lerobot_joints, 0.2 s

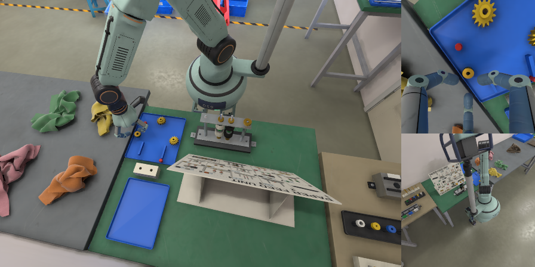R joints 42 19 115 12 38 -81, 300 -291 814, 0 0 -100, 87 49 0, 38, tips 0 -27 133, 23 13 132, -23 14 132. Torso joints 155. Base. Camera 626 71 1484, -47 -11 -88, -18 98 -3
{"j1.pos": 42.3, "j2.pos": 18.8, "j3.pos": 115.3, "j4.pos": 12.1, "j5.pos": 38.1, "j6.pos": -80.5, "grip.pos": 27, "thumb_x.pos": 0.0, "thumb_y.pos": -26.7, "thumb_z.pos": 132.6, "index_x.pos": 23.4, "index_y.pos": 13.2, "index_z.pos": 132.4, "middle_x.pos": -23.2, "middle_y.pos": 13.9, "middle_z.pos": 132.3, "t1.pos": 155.0, "forward.pos": 0.0, "left.pos": 0.0, "turn_left.pos": 0.0}

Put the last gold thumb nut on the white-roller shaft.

{"j1.pos": 42.0, "j2.pos": 20.1, "j3.pos": 116.0, "j4.pos": 12.7, "j5.pos": 36.0, "j6.pos": -81.0, "grip.pos": 26, "thumb_x.pos": 0.0, "thumb_y.pos": -26.7, "thumb_z.pos": 131.9, "index_x.pos": 23.6, "index_y.pos": 13.7, "index_z.pos": 132.6, "middle_x.pos": -23.1, "middle_y.pos": 14.1, "middle_z.pos": 132.6, "t1.pos": 155.0, "forward.pos": 0.1, "left.pos": -0.1, "turn_left.pos": 0.0}
